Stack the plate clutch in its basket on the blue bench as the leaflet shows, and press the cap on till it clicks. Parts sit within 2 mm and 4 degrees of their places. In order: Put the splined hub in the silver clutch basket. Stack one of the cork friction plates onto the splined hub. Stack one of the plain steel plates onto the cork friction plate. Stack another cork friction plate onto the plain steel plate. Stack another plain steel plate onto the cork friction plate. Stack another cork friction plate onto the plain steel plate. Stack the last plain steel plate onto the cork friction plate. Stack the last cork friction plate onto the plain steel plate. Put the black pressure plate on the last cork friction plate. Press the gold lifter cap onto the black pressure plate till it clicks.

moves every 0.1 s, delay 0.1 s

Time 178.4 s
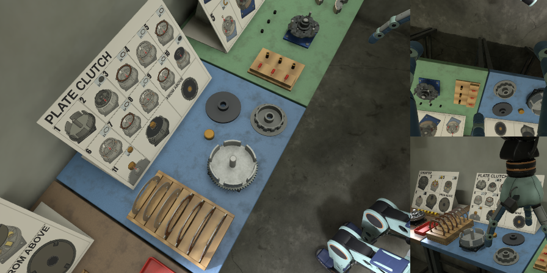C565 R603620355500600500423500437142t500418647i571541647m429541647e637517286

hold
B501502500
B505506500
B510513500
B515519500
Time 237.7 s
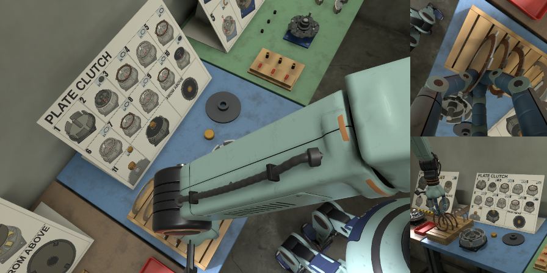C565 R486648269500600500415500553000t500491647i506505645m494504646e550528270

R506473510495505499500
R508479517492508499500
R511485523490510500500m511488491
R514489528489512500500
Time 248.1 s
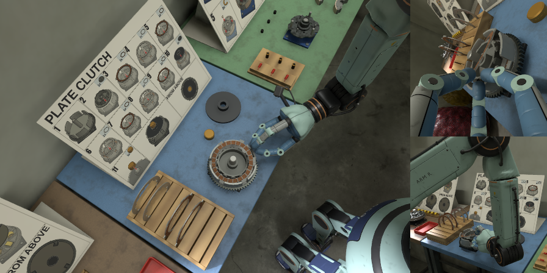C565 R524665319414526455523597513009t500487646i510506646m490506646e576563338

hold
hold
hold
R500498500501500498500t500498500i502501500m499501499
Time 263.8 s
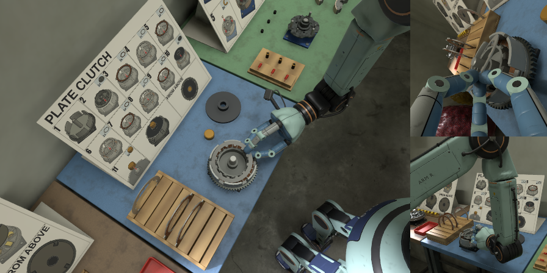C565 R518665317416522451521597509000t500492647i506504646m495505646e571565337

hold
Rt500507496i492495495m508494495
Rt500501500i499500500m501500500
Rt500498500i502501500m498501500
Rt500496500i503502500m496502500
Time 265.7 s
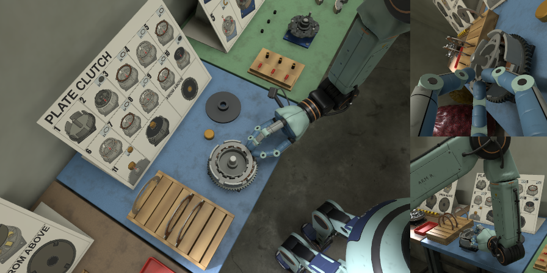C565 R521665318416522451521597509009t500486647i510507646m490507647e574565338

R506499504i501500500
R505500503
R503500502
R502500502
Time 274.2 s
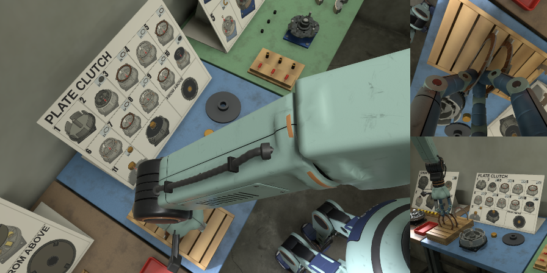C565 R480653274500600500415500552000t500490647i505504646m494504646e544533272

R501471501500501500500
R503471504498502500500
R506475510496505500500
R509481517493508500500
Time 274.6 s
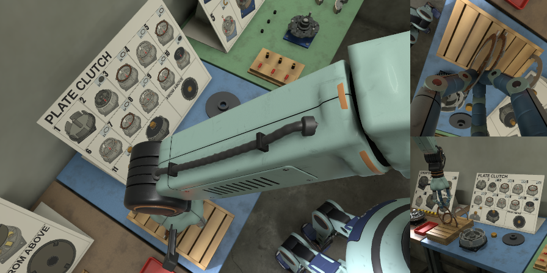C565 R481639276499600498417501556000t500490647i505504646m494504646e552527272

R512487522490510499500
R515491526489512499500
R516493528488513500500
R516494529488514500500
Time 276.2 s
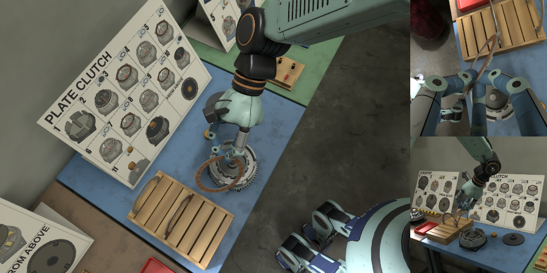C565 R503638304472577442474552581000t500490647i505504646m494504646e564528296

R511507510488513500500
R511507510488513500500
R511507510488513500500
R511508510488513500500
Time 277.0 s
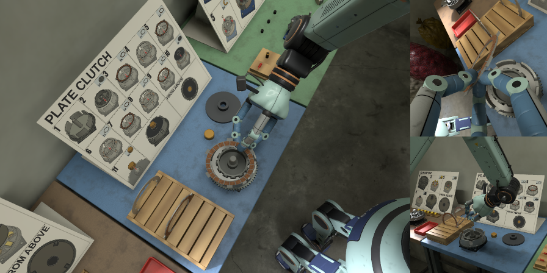C565 R513644312444551435504580560000t500490647i505504646m494504646e569537313

R511508509488513500500
R511508508488513500500
R510510506488513500500
R507512505488514500500
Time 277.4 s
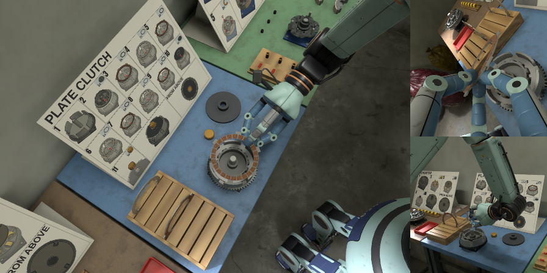C565 R517647315432541439512589545000t500490647i505504646m494504646e571541319

R505515503489514500500
R503518501489513500500
R501518500489512500500
R500516500490510500500
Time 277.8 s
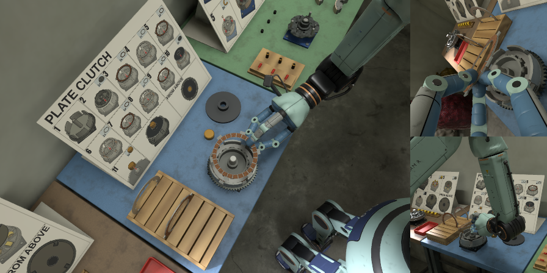C565 R518654317419529448519595523000t500490647i505504646m494504646e572551329

R500513499493508500500
R501510499495506500500
R501506499497504500500
R500502500
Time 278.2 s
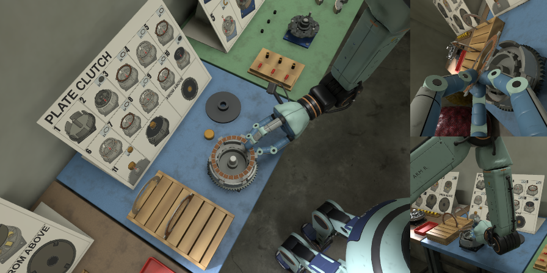C565 R518658317415524454521597513000t500490647i505504646m494504646e572557333

hold
R500500500500500500500
hold
R500501500
R499503500
R499505500
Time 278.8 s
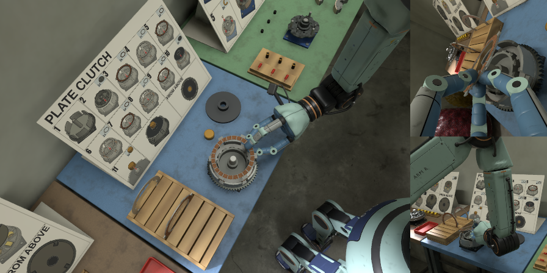C565 R518659317414524454521597513000t500490647i505504646m494504646e572557333

R500507500
R501508500
R501509500499500500500
R500509500
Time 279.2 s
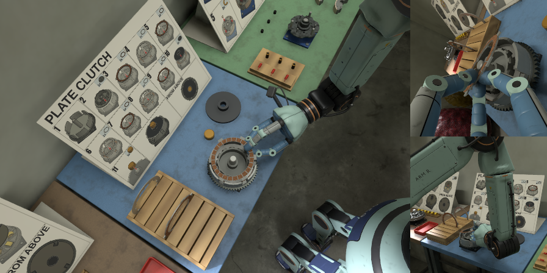C565 R518663317414524454521597512000t500490647i505504646m494504646e571561335

R500508500
R500506500
R500504500
R500502500
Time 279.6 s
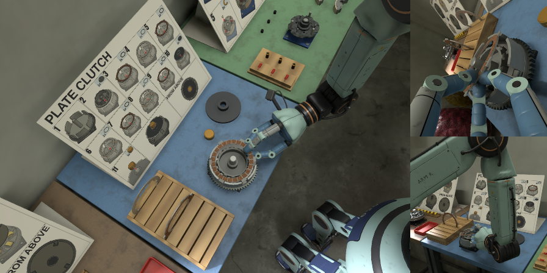C565 R518665317414524454521597512000t500490647i505504646m494504646e571564337

hold
hold
Rt500510495i489492493m511493493
Rt500503499i496497498m504497498
Rt500499500i501501500m499501500
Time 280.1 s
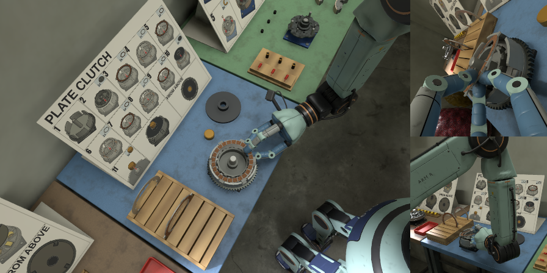C565 R518666317414524454521597512001t500490647i506504646m494504646e571564337

Rt500497500i503502500m497502500
hold
hold
hold
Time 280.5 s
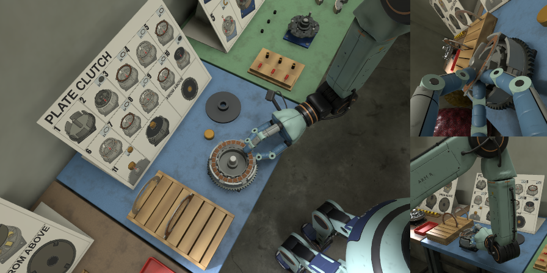C565 R518665317414524454521597512007t500487647i508506646m491506646e571564337

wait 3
R501500501
R502501501
R504501502
R505500503
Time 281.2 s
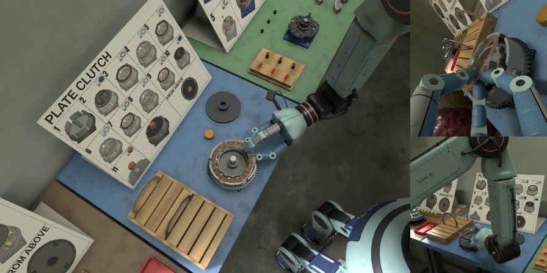C565 R519666317414524454521597512007t500487647i508507646m491506646e572564337

R506500503
R506500503
R506500503
R506500503
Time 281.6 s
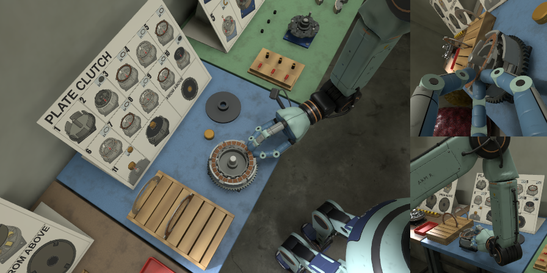C565 R521666318414524454521597512007t500487647i508507646m491506646e574564338

R506500503i501500500m499500500
R505500503i502500500
R504500503m498500500
R503500502
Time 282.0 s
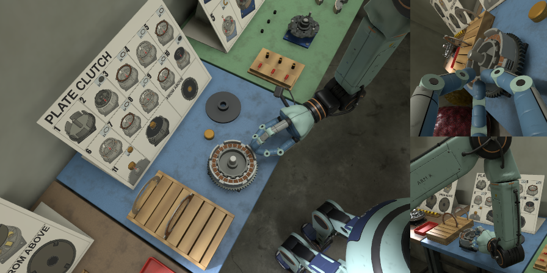C565 R524666319414524454521597512008t500487647i509506646m490506646e576564339

Ri501500500
hold
hold
R499496500502498500500t500495500i505503501m495503501
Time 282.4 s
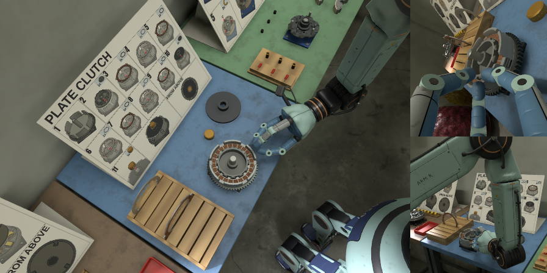C565 R524666320414524454521597512009t500487647i511506646m489506646e576564339

R499492500505495500500
R499487500507492500500i504502500m496502500
R499483500509490499500i502501500
R497480500511488499500
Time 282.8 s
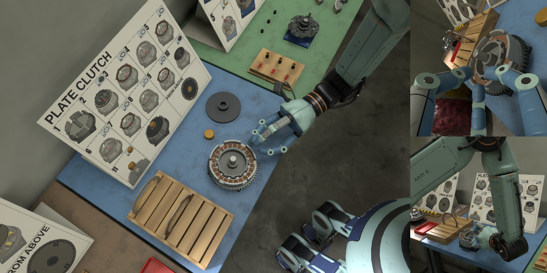C565 R524661320420530448520595524019t500482647i515509647m485509647e575557334

R495479499512486499500
R491481497512486499500
R486484496512486499500
R481487493512486499500
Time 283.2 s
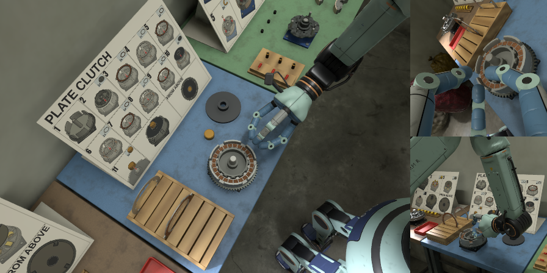C565 R521653318433542439514588545020t500482647i515509647m484509646e572546325

R477489489512486499500
R474491488512487499500
R473492488512487499500
R472491488512486499500
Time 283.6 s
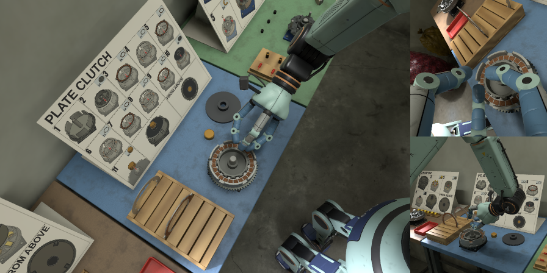C565 R510649314447555435505578562020t500482647i515509647m484509646e565540315

R473491488512486499500
R473491487512487499500
R472491486512487499500
R473491486512486500500
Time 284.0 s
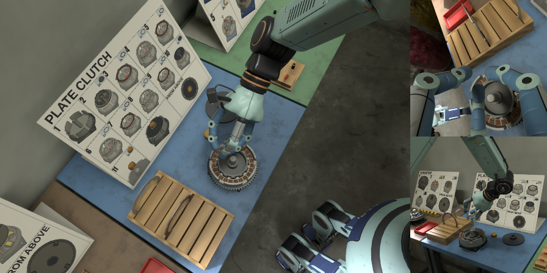C565 R498645309462568437493566575020t500482647i515509647m484509646e560537306

R474492486512486500500
R474493487512487499500
R474493486512487499500
R474495486512487499500
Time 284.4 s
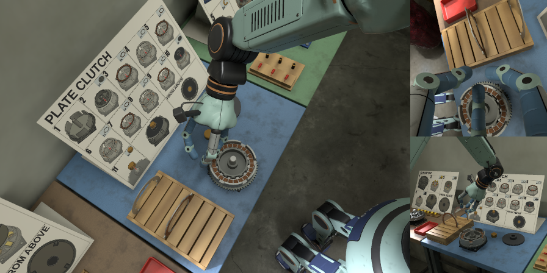C565 R487643303476579444477551583020t500482647i515509647m484509646e554536299

R475497488512487499500
R476499489512486500500
R476500489512486500500
R476500489512487499500
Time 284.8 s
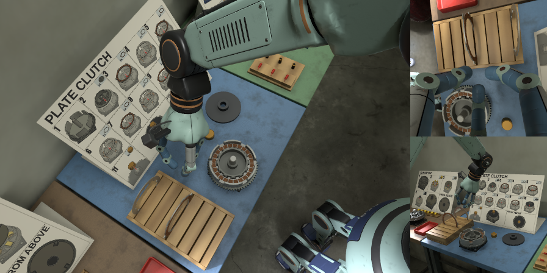C565 R476642299488589456460537584020t500482647i515509647m484509646e547538293

R476500488512487499500
R477501488512486499500
R477502488512486499500
R477502488512487500500
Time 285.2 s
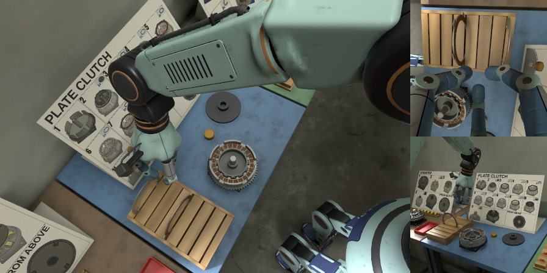C565 R466643295499596471444523579020t500482647i515509647m484509646e539542287

R476502488513487500500
R477502487513486499500
R478502487512486499500
R481504489512487500500
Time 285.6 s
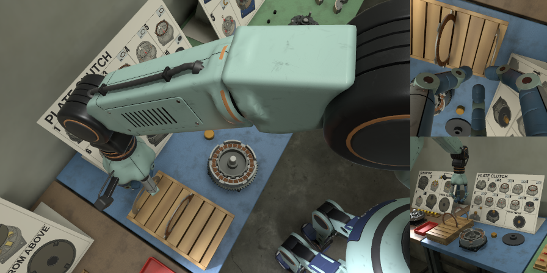C565 R456644290505599490428511569020t500482647i515509647m484509646e531547280

R486507491512487500500
R490509493511488499500
R494509496509490499500
R498508498506493500500
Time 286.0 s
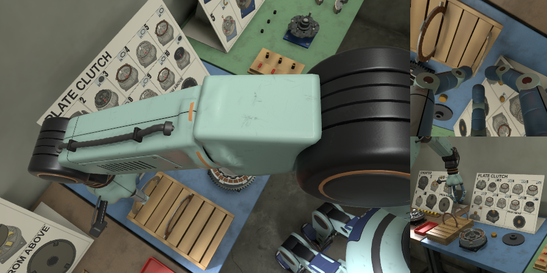C565 R451647288507600507417502556020t500482647i515509647m484509646e527552275

R500506499504495500500
R501503500503497500500
hold
R500500500
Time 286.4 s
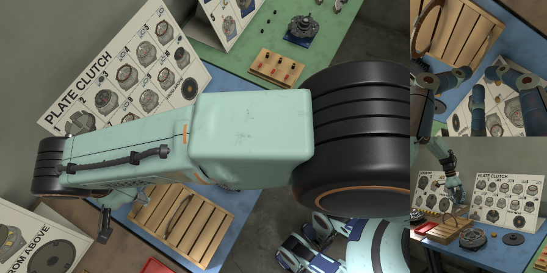C565 R451649288507599511414500552020t500482647i515509647m484509646e526552273

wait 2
R500503501
R500506501500501500500
R500509501
R500510502
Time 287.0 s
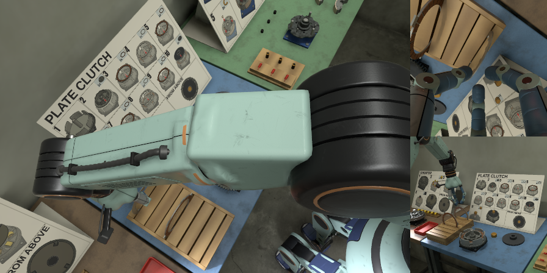C565 R451650288507599511415500553020t500482647i515509647m484509646e526553274

R500511502
R500510501499500500500
R501507501
R501505501
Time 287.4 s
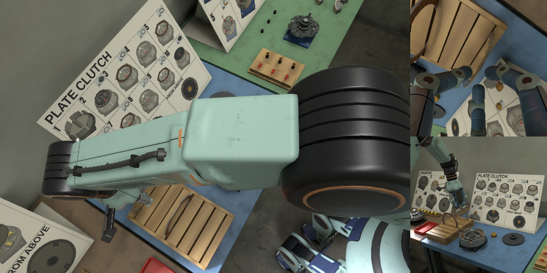C565 R451655289507599510415500553020t500482647i515509647m484509646e525554274

R500503501
hold
hold
hold
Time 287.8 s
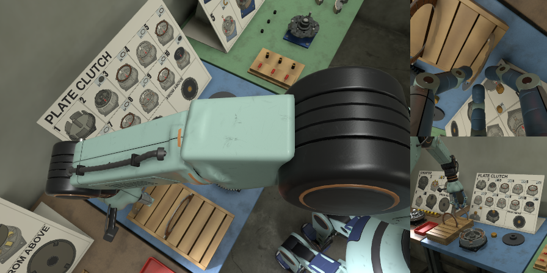C565 R451656289507599510415500553020t500482647i515509647m484509646e524555274

Rt500506500i496497500m504498500
hold
Rt500506500i495497500m504498500
Rt500506500i495497500m504498500
Rt500506500i495497500m504498500
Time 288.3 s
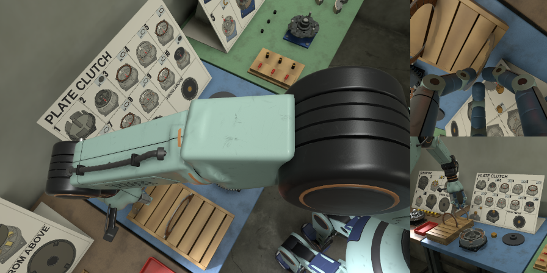C565 R451656289507599510415500553008t500489647i511506647m488507647e524555274

Rt500506500i495497500m504498500
Rt500500499i500500499m504497500
Rm505497500
Rm505496500
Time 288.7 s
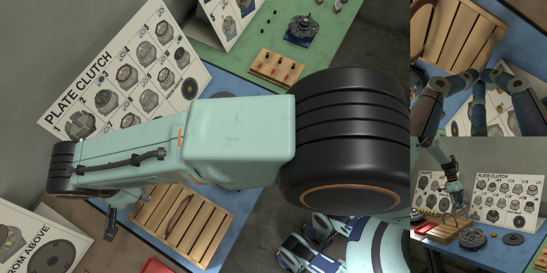C565 R451656289507599510415500553004t500490647i509506647m492505647e524555274

Rt500507498i494496498m504497497
Rt500513495i488492494m509494493
Rt500517492i483490490m514491489
Ri484489489m515489488
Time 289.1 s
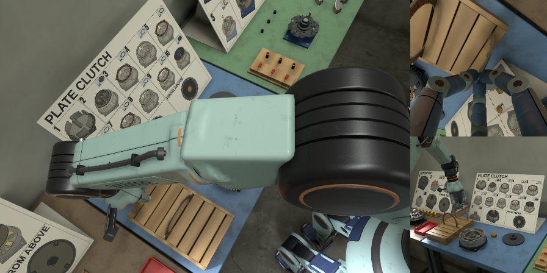C565 R451656289507599510415500553000t500492647i506505646m494505646e524555274

R500500500
Rm514490489
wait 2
R500493500
R500486500
R500478500
R500472501
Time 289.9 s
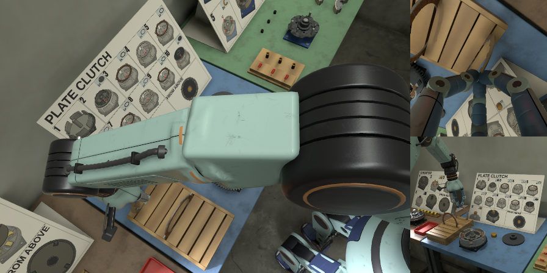C565 R451652289507599510415500553000t500492647i506505646m494505646e526552274

R502469503499502500500i485490489m513490490
R504468507498503500500m514490490
R508473515495506500500
R512480523491509500500i485490490
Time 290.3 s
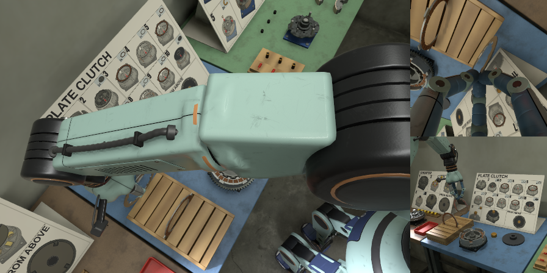C565 R453638291506599508417501555000t500492647i505505646m494505646e531547276

R515486529489512500500
R516488532488514501500
R518489533487514501500
R519490533487514500500
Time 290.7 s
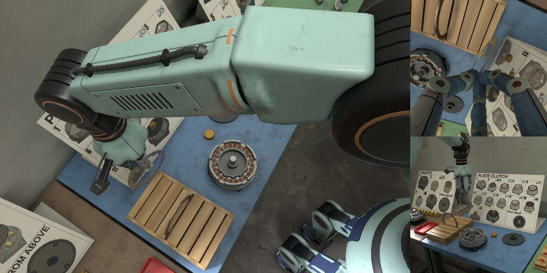C565 R460632303504599490428510569000t500492647i505505646m494505646e537543286

R519493529488514500500
R519495524488514501500
R520500517488513501500
R522504511487513501500
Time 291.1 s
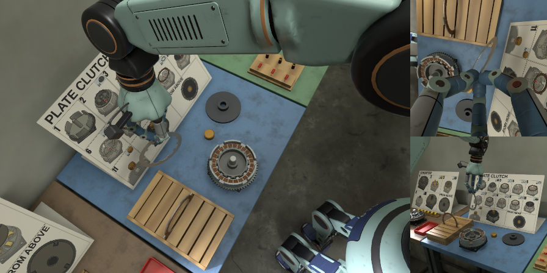C565 R468629314498596471444523580000t500492647i505505646m494505646e543542295

R522506506487514501500
R522508503488514500500
R522509502488514500500
R523509503487514501500
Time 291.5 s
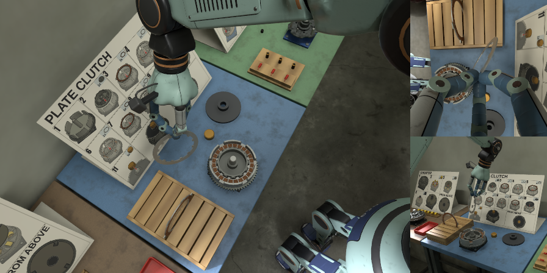C565 R478632315489589455461537584000t500492647i505505646m494505646e550539299

R523509504487514501500
R522508503488513501500
R522508502488513501500
R522508503487514501500
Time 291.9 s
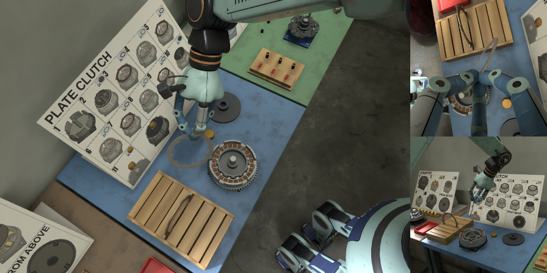C565 R486635316478580444475551583000t500492647i505505646m494505646e555537303

R522509503487514500500
R523510502487513500500
R523509502488513501500
R523509502488514501500
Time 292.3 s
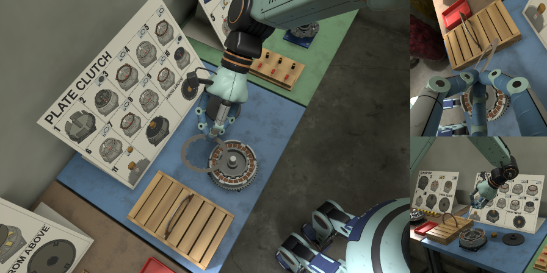C565 R496639316464568436491566575000t500492647i505505646m494505646e560537308

R524509502487514501500
R524508502487513501500
R523508502488513501500
R522509501488514500500
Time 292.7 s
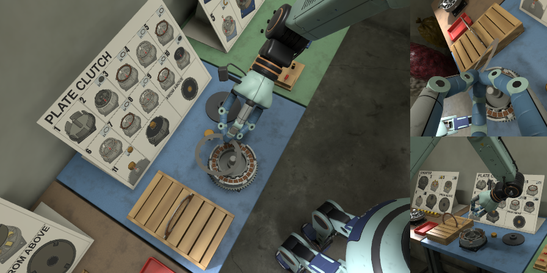C565 R507643317446553434505580560000t500492647i505505646m494505646e566539315

R522509501487514500500
R521509501488513501500
R518512501488513501500
R513515501487514501500
